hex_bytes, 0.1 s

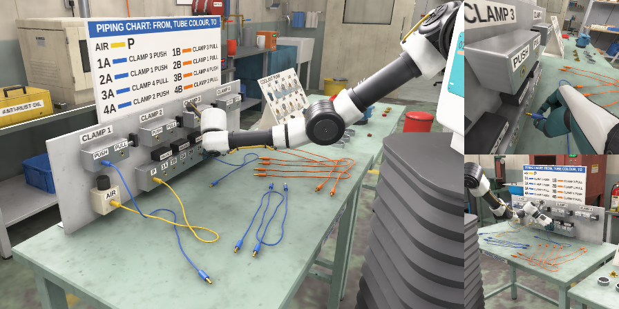R -81 469 1130, -41 87 29, 58 0 82, 0, tips 16 35 124, 16 57 126, 6 45 63, -10 43 56, -22 42 51. Base. Camera 528, 0 38 92, 100 -1 0

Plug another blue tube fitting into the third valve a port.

808800806800800800FFF8008008008087FD7F2800800800800800800800800800800800800
